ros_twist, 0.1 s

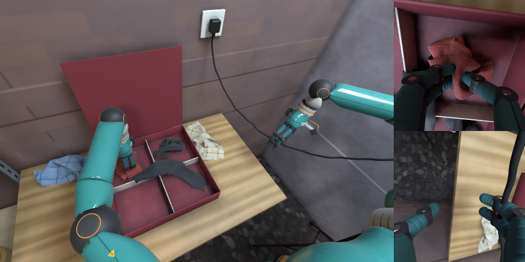R 482 -256 877, -5 31 -95, -17 93 32, 59, tips 0 -39 146, 12 38 147, -12 38 147. L 670 300 785, -2 0 -100, 100 7 -2, 7, tips 0 11 143, 12 -12 145, -12 -12 145. Base. Camera 224 278 1447, 56 -34 -75, -43 -90 8

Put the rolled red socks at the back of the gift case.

right_twist: {linear: {x: 0.000, y: 0.000, z: 0.000}, angular: {x: 0.00, y: 0.00, z: 0.00}}
right_gripper: {position: 0.060}
right_thumb: {thumb_x: 0.000, thumb_y: 0.000, thumb_z: 0.000}
right_index: {index_x: 0.000, index_y: 0.000, index_z: 0.000}
right_middle: {middle_x: 0.000, middle_y: 0.000, middle_z: 0.000}
left_twist: {linear: {x: 0.033, y: -0.001, z: 0.071}, angular: {x: 0.06, y: -0.51, z: 0.00}}
left_gripper: {position: 0.000}
left_thumb: {thumb_x: 0.000, thumb_y: 0.000, thumb_z: 0.000}
left_index: {index_x: 0.000, index_y: 0.000, index_z: 0.000}
left_middle: {middle_x: 0.000, middle_y: 0.000, middle_z: 0.000}
cmd_vel: {linear: {x: 0.000, y: 0.000}, angular: {z: 0.00}}
